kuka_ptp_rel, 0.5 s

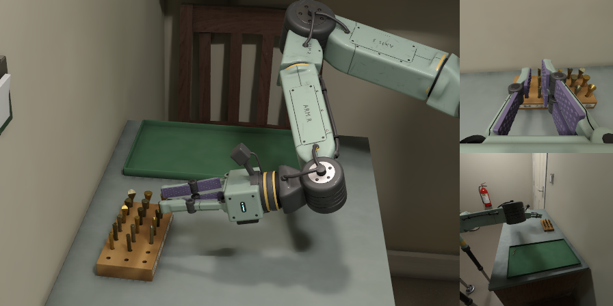R joints 22 104 -106 126 19 -97 -63, 773 230 114, 97 -3 -22, -4 -100 -5, 15. Torso joints 604. Base. Camera 635 1270 790, 4 -87 -49, -100 -7 4

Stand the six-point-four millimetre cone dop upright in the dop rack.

PTP_REL {A1 11.82, A2 -0.16, A3 13.08, A4 4.64, A5 19.49, A6 10.87, A7 -5.03}
GRIP(18.5)
SET_torso({t1 -2.8})
